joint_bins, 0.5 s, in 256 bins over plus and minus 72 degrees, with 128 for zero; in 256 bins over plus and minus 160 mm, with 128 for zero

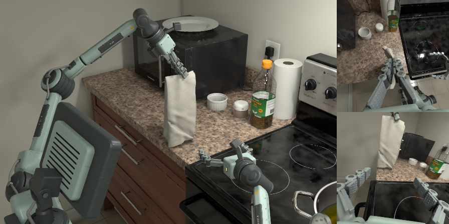R joints 80 37 -68 90 -48 35 -49, 647 65 100, 23 97 -13, 97 -23 0, 116. L joints 137 40 -102 61 -72 90 26, 668 297 279, 54 -14 -83, 2 -98 18, 3. Torso joints 252. Camera -81 -768 804, 48 74 -46, 84 -55 -2

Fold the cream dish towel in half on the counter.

128 128 128 128 128 128 128 255 132 117 126 132 129 128 142 12 128
